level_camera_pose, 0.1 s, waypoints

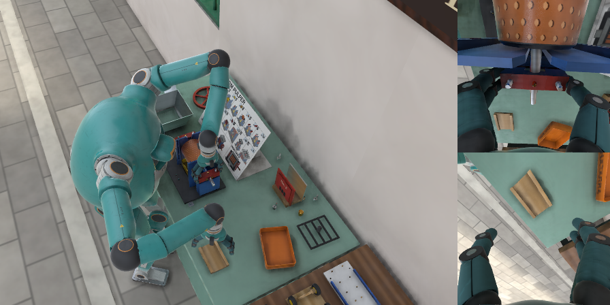R -3 1409 705, 0 100 1, 99 0 -12, 123, tips 0 -70 145, 12 69 147, -12 69 147. L -34 1456 1068, -1 100 1, 89 0 46, 94, tips 0 57 146, 12 -54 147, -12 -54 147. Base. Camera 1581, 3 77 63, 100 -4 0
R499852426500600501599500488123t500500500i500500500m500500500 L491864517499600501589500546094t500500500i500500500m500500500 B500500500

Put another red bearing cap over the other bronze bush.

R499852426500600501599500488122i500499500m500499500 L491864517500600499588501547079t500494500i500505501m500506501 B500501500
